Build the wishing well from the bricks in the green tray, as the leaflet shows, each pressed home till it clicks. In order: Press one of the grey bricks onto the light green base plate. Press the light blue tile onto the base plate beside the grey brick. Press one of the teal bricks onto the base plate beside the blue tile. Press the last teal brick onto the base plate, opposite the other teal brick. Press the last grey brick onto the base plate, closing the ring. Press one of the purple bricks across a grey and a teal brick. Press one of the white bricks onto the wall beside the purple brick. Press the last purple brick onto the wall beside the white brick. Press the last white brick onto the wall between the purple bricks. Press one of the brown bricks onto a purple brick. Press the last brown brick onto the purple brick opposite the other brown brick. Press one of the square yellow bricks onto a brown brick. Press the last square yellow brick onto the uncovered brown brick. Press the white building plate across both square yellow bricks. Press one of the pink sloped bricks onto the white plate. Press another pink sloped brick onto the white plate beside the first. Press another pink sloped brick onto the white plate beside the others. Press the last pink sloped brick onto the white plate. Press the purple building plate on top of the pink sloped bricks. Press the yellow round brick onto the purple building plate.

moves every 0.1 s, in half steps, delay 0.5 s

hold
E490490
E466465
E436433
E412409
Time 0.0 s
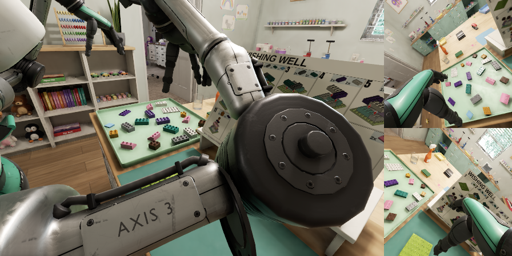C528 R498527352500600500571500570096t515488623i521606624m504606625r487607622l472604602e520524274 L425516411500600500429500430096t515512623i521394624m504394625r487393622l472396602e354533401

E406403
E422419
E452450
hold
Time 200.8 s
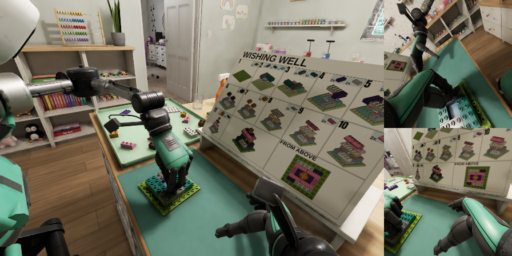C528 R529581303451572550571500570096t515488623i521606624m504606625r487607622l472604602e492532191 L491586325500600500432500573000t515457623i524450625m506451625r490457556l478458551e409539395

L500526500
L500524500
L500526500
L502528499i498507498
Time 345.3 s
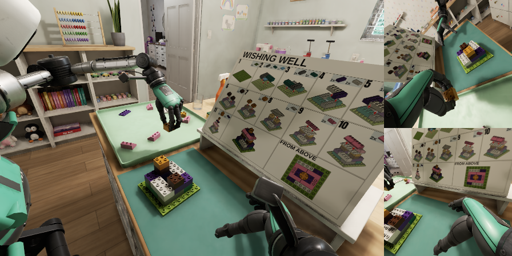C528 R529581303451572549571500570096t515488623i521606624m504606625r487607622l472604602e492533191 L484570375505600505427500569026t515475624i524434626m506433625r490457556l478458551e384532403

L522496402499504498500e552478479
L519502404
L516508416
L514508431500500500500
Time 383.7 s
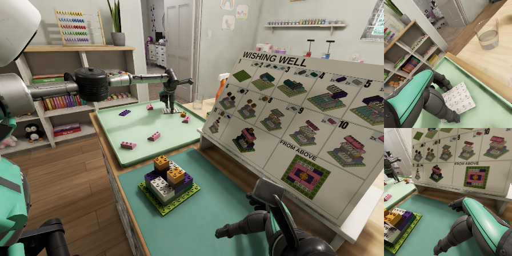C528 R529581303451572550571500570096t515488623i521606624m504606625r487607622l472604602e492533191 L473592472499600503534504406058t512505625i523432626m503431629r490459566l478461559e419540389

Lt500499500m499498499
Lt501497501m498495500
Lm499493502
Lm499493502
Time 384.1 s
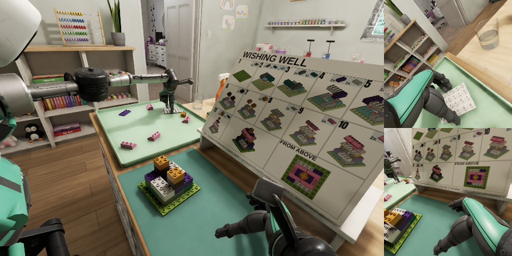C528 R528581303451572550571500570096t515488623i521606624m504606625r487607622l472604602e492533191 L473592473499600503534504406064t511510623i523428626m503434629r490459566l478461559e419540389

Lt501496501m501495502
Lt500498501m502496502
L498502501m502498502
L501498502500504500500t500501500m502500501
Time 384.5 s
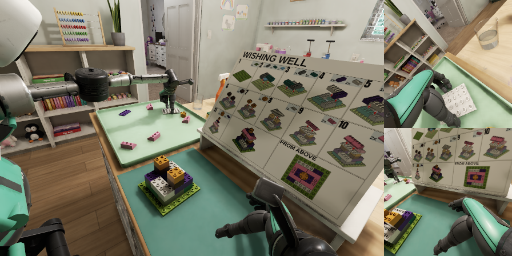C528 R529581303451572550571500570096t515488623i521606624m504606625r487607622l472604602e492533191 L474592472499600503534504406064t511510623i523429626m502433627r490459566l478461559e419540389

L503496500500508500500m500500501
hold
Lm498501501
Lm499501500
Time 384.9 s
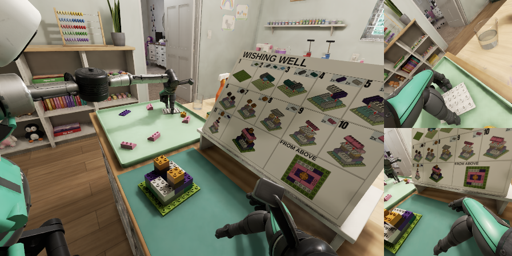C528 R529581303451572550571500570096t515488623i521606624m504606625r487607622l472604602e492533191 L474592472499600503534503406063t512508624i523429626m503431628r490459566l478461559e419540389

Lt500499500i500499500m499500499
Lm501496499
Li499499499
Lm501496499
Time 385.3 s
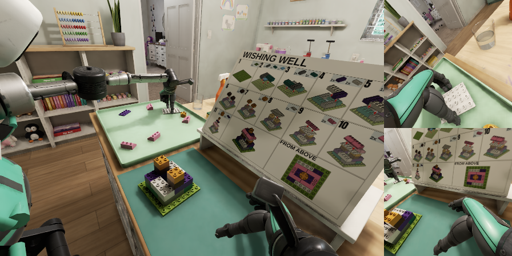C528 R529581303451572549571500570096t515488623i521606624m504606625r487607622l472604602e492533191 L474592472498600503531504405063t512508624i523429626m504431629r490459566l478461559e417539391

Lm501496499
Li499499500m500496499
Lm500496499
Lm500496499
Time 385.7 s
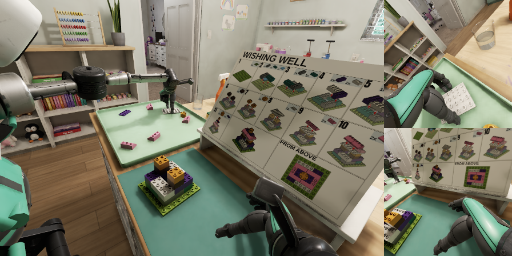C528 R529581303451572549571500570096t515488623i521606624m504606625r487607622l472604602e492533191 L474592472499600503531503405064t512507624i523429626m504428629r490459566l478461559e417539391

Lm500496499
Lm500496498
Lm500496498
Lm500497499
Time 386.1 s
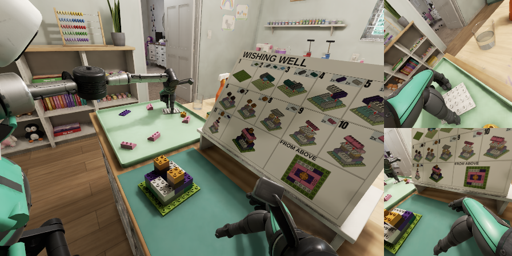C528 R529581303451572550571500570096t515488623i521606624m504606625r487607622l472604602e492533191 L474592472499600503531503405066t512507624i521428625m504424628r490459566l478461559e417539391

hold
hold
Lm500506500
hold
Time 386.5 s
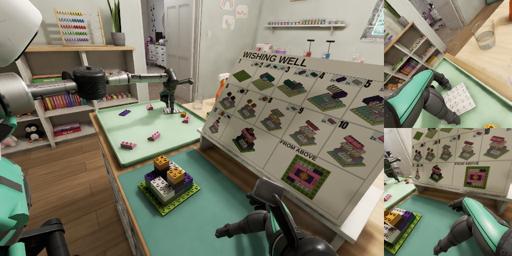C528 R529581303451572549571500570096t515488623i521606624m504606625r487607622l472604602e492533191 L474592472499600503531503405069t512507624i521428625m504419625r490459566l478461559e417539391

Lm500506500
Lm500506500
hold
hold
hold
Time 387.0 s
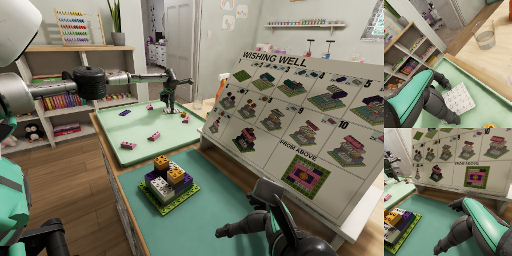C528 R529581303451572549571500570096t515488623i521606624m504606625r487607622l472604602e492533191 L474592472499600503531503405068t512507624i521428625m504420625r490459566l478461559e417539391

hold
hold
L499500496
L501500494
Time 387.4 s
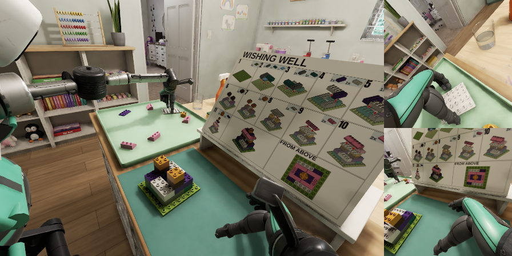C528 R529581303451572549571500570096t515488623i521606624m504606625r487607622l472604602e492533191 L474592472499600503531503405065t512507624i521428625m504428625r490459566l478461559e417539391

L499500496499502498500
L500502497
L498502501500500500500
L500504500
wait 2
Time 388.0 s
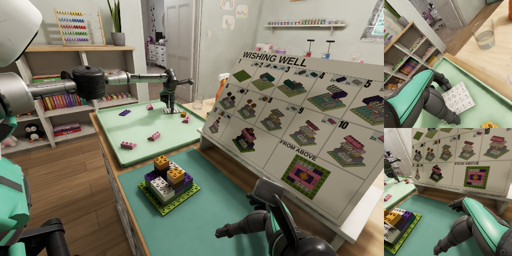C528 R529581303451572549571500570096t515488623i521606624m504606625r487607622l472604602e492533191 L474592471499600503530503405065t512507624i521428625m504428625r490459566l478461559e415539392

L500498500
hold
hold
hold
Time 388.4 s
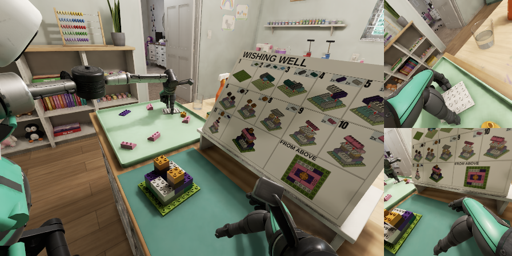C528 R529581303451572549571500570096t515488623i521606624m504606625r487607622l472604602e492533191 L474592471499600503530503405065t512507624i521428625m504428625r490459566l478461559e415539392

L499500498
L499502498
L500504500
L500504500
L500504500t500498501
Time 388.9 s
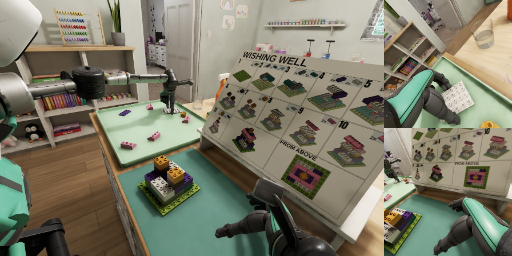C528 R529581303451572549571500570096t515488623i521606624m504606625r487607622l472604602e492533191 L474593471499600503530503405065t512507624i521428625m504428625r490459566l478461559e415539392

Lt500497501m500499500
Lt500496501i500499500
hold
hold
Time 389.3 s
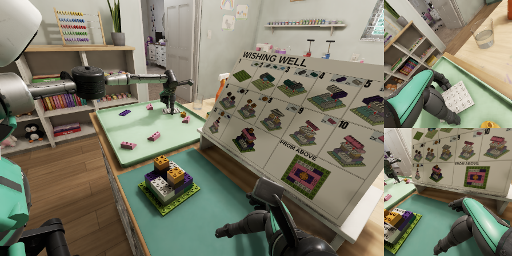C528 R529581303451572550571500570096t515488623i521606624m504606625r487607622l472604602e492533191 L474593471499600503530503405065t512508624i521428625m504428625r490459566l478461559e415539392

Lt501501499
Li500501500
hold
Lt502499500i500502501m500500501
Lt502497500m500501501
Lt502497500i500501500
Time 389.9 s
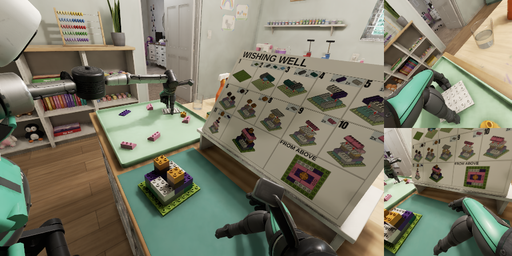C528 R529581303451572550571500570096t515488623i521606624m504606625r487607622l472604602e492533191 L474593471499600503530503405064t512506624i521427625m504427625r490459566l478461559e415539392

hold
Lt501498500i501498499m499501499
hold
hold
Lt500499500m501500500
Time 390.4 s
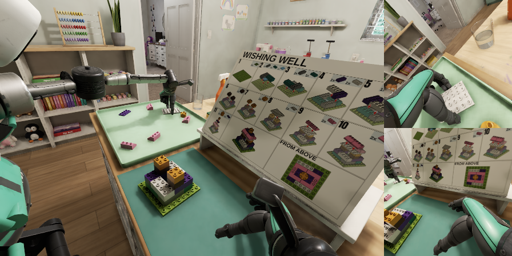C528 R529581303451572550571500570096t515488623i521606624m504606625r487607622l472604602e492533191 L474593471499600503530503405062t514505623i521428626m504428626r490459566l478461559e415539392

Li499501500m501500500
L500500500
L500502500500500500500
L500504500497500500500t499500500
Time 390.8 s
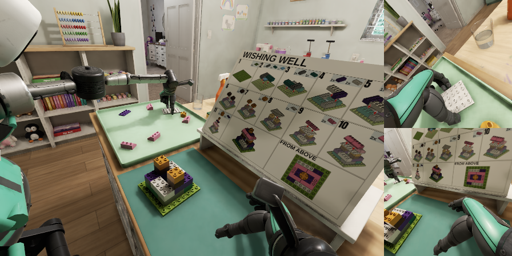C528 R529581303451572550571500570096t515488623i521606624m504606625r487607622l472604602e492533191 L474593471499600503530503405062t514504623i522427625m503428625r490459566l478461559e415539392

hold
Lt500501500i500501501m500499500
L500504500500500500500t501498501i500502501m500501500
L500500500
Lt501497500i501502500
Li501501499
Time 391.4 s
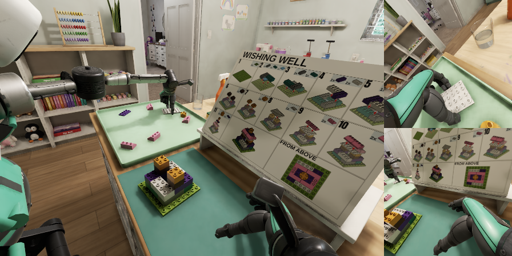C528 R529581303451572550571500570096t515488623i521606624m504606625r487607622l472604602e492533191 L474593471499600502530502405062t514504623i521427625m504428625r490459566l478461559e416539392

Lt501498500i501499499
Li500498499
Lt500492501
Lt499488501i499500500
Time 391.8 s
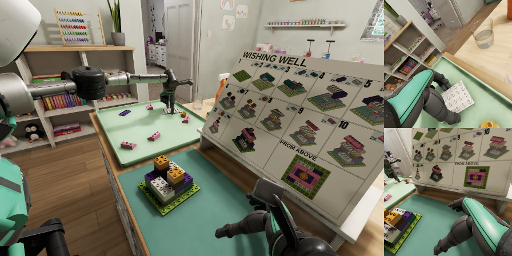C528 R529581303451572549571500570096t515488623i521606624m504606625r487607622l472604602e492533191 L474593471499600502530502405061t515504624i521428626m504428625r490459566l478461559e416539392

Lt499484501
Lt500480500i499502501
L498502501t500480500i499504501m500502500
Lt500480499i500504500
hold
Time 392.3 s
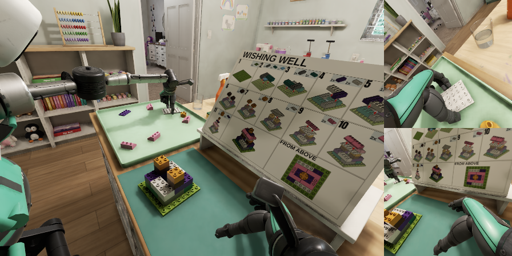C528 R529581303451572550571500570096t515488623i521606624m504606625r487607622l472604602e492533191 L474593471499600502530502405059t515501624i521426625m504427625r490459566l478461559e416539392

hold
hold
hold
L496506501
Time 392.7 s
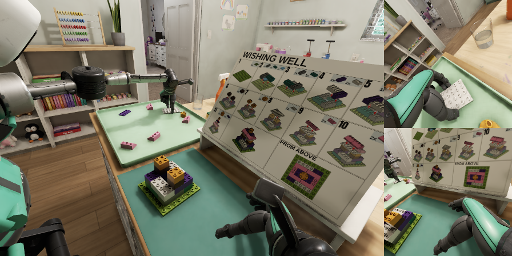C528 R529581302451572550571500570096t515488623i521606624m504606625r487607622l472604602e492533191 L474592471500600502530502405056t514495624i520424626m504424626r490459566l478461559e416539392

L493506498
L489506496
L488506491
L489506493
L492506493
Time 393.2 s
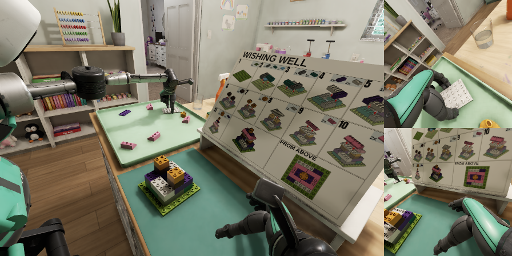C528 R529581302451572550571500570096t515488623i521606624m504606625r487607622l472604602e492533191 L474592471500600502530502405055t514493624i521423626m504423626r490459566l478461559e416539392

L495508497
hold
hold
L497502500t498506500i500504499m500504499
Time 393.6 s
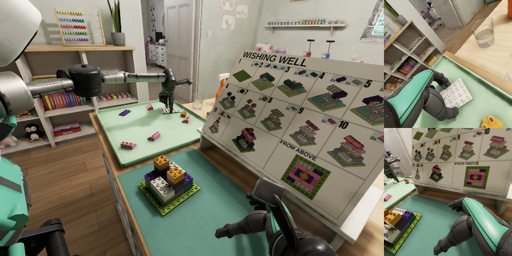C528 R529581303451572550571500570096t515488623i521606624m504606625r487607622l472604602e492533191 L473592470500600502530502405054t515491624i521422626m504422627r490459566l478461559e411538395

L497496500498502501500t499502500i500501500m500501500
L499492498500508500500t500501500i500499500m500498500
L499490498500518500500i500496501m500496501
L499492498500528500500t501501500i500493500m500493500
L500496497500534500500t500507500i501489499m501489499
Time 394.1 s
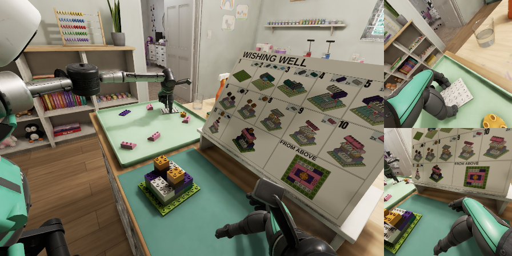C528 R529581303451572550571500570096t515488623i521606624m504606625r487607622l472604602e492533191 L472592469500600502530502405049t515487624i521423626m504423626r490459566l478461559e409537396

L501498494498538501500t500513500i502486499m502485499
L501498494498538501500t500517500i502484499m502483499
L499498496499538498500t500517499i501484500m501483500
L499498496499538498500i501488499m501486500e462494510
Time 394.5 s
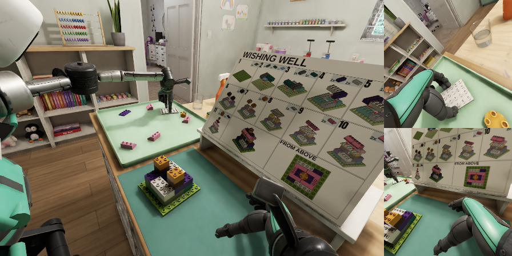C528 R529581303451572549571500570096t515488623i521606624m504606625r487607622l472604602e492533191 L472590469499600501521501402052t515489624i521422626m504422626r490459566l478461559e403536398

L499498496498538501500i501493499m500492500e468494507
L499496496498538501500
L499502496497538500500
L502498499499538498500
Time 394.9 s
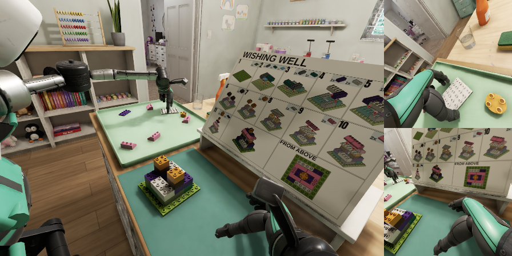C528 R529581303451572550571500570096t515488623i521606624m504606625r487607622l472604602e492533191 L472590468499600501493501400085t515504624i523404625m506404625r490459566l478461559e394536402

L499500498499538498500
L500500500499538498500
L500502500500538500500
L498502501500538500500
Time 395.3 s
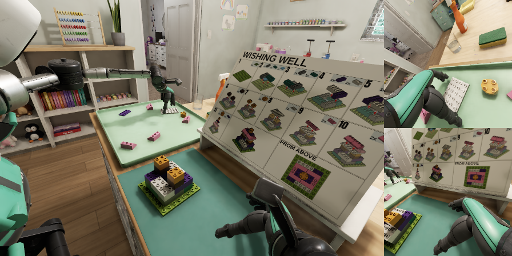C528 R529582303451572549571500570096t515488623i521606624m504606625r487607622l472604602e492533191 L472590467499600500465500406096t515512623i524395624m506394626r490459566l478461559e388536403

L499500498500538500500
L500500500502538499500
L500502500499538498500
L498502501499536498500
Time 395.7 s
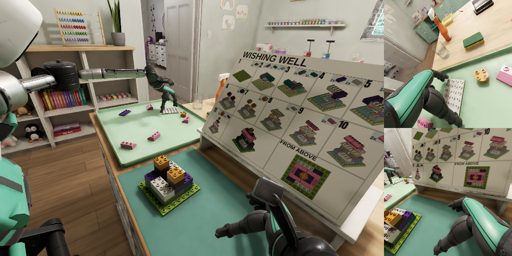C528 R529581303451572550571500570096t515488623i521606624m504606625r487607622l472604602e492533191 L472590467499600500443499418096t515512623i524395624m506394626r490459566l478461559e385537404

L499502498500534500500
L499500498500530500500e513500497
L500500500500524500500
L500500500502518499500
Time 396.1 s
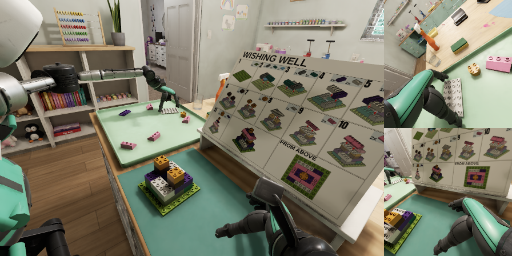C528 R529581303451572550571500570096t515488623i521606624m504606625r487607622l472604602e492533191 L472590467499600501422500437096t515512623i524395624m506394626r490459566l478461559e384540404

L500502500500512500500
L498500501500506500500
hold
hold
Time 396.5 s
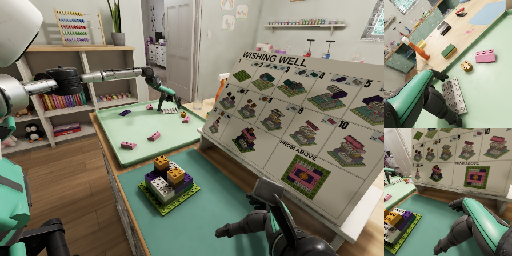C528 R529581303451572549571500570096t515488623i521606624m504606625r487607622l472604602e492533191 L472590467500600500409500458096t515512623i524395624m506394626r490459566l478461559e386541403

L497502502500504500500
L495504504499508498500
L497506502
L500506500
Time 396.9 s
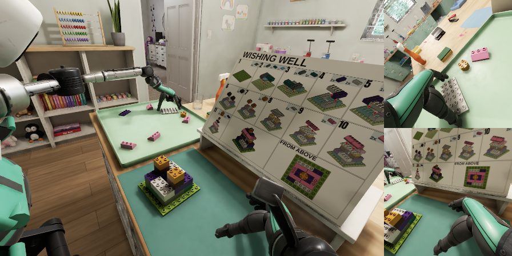C528 R529581303451572549571500570096t515488623i521606624m504606625r487607622l472604602e492533191 L472591467500600500405500468096t515512623i524395624m506394626r490459566l478461559e389542403

L502506499
L500504500
hold
hold
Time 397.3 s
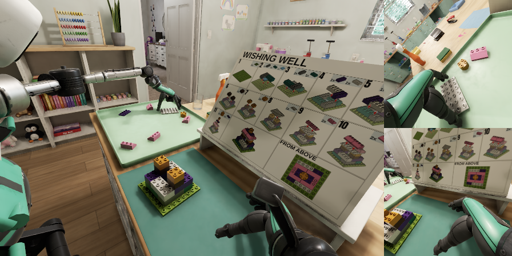C528 R529581303451572549571500570096t515488623i521606624m504606625r487607622l472604602e492533191 L472591467501600500404501471096t515512623i524395624m506394626r490459566l478461559e390542403

hold
L500500500
L500502500
L500504500
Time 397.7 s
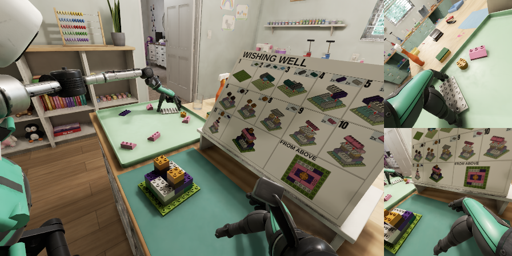C528 R529581303451572549571500570096t515488623i521606624m504606625r487607622l472604602e492533191 L472592467501600500404501471096t515512623i524395624m506394626r490459566l478461559e390543403

L499504498
L499504498
L500506500m501500500
hold
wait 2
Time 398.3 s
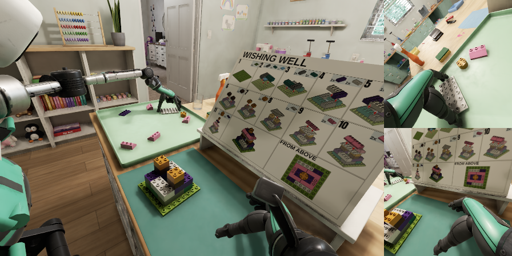C528 R529581303451572549571500570096t515488623i521606624m504606625r487607622l472604602e492533191 L472593467501600500404501471096t515512623i524395624m506394625r490459566l478461559e390543403

L499506498501502502500
L499508498506502501500
L499508498504500499500
L499506498503500500500
hold
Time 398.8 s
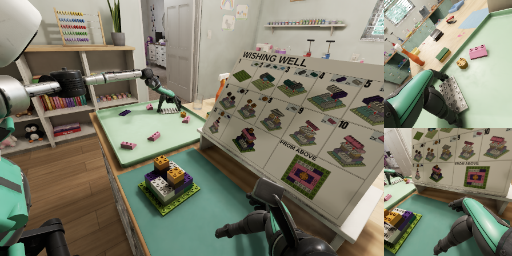C528 R529581303451572550571500570096t515488623i521606624m504606625r487607622l472604602e492533191 L472593467502600500404502471096t515512623i524395624m506394625r490459566l478461559e390543403

hold
Lt501499500
hold
Lm500501500
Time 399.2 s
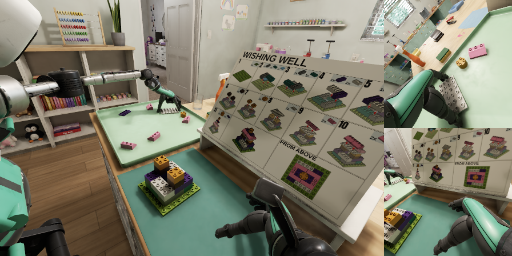C528 R528581303451572550571500570096t515488623i521606624m504606625r487607622l472604602e492533191 L472593467502600503404503471096t515513623i524395624m506393625r490459566l478461559e387544403

hold
hold
L500506500t500489502i500504501m500505500
Lt500488502i500505501m500506500
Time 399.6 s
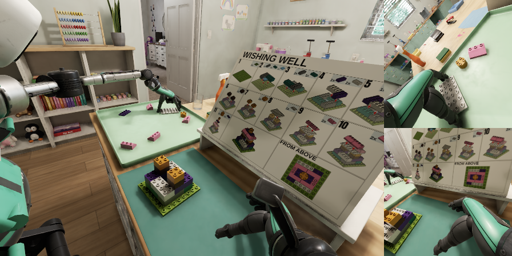C528 R529581303451572550571500570096t515488623i521606624m504606625r487607622l472604602e492533191 L472593467502600504404503471096t515513623i524395624m506393625r490459566l478461559e387544403

Li500505501
L502508499t500493501i500500499m500506500
Lt500497501i500496499m500506501
L503508500502500499500m500506501
Lt501495501i500497499m500502500
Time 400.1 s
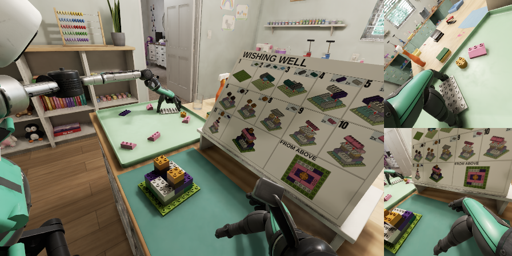C528 R528581303451572550571500570096t515488623i521606624m504606625r487607622l472604602e492533191 L472593467502600504404503471096t515510623i524400626m506397625r490459566l478461559e387544403

Lt501488502i500501500m500502500r500500498l501500499
Lt501487503r500500497l501500497
L500508500t501487503i500502501m500504501
Lt501487502r500500497
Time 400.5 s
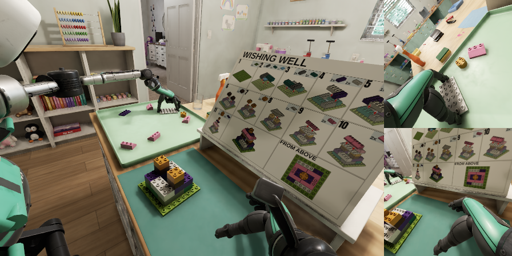C528 R529581303451572550571500570096t515488623i521606624m504606625r487607622l472604602e492533191 L472593467502600504404503471094t514509623i524398626m506401625r490459566l478461559e387544403

Lr500500497l500500498
Lm500505500l500500498
Lr500500497l500500498
Ll500499498
